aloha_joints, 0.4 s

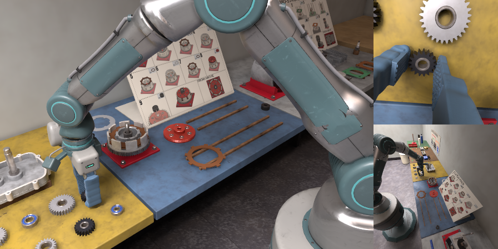R joints -33 37 96 -5 44 138, 539 310 19, 8 -2 -100, 98 -20 8, 36. Torso joints 45. Base. Camera -58 589 584, 59 -62 -52, -72 -69 1
[-0.572, 0.644, 1.667, -0.086, 0.771, 2.405, 0.41, 0.045, 0.000, 0.000, 0.000]

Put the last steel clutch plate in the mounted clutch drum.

[-0.582, 0.650, 1.672, -0.080, 0.757, 2.411, 0.36, 0.045, 0.000, 0.000, 0.000]
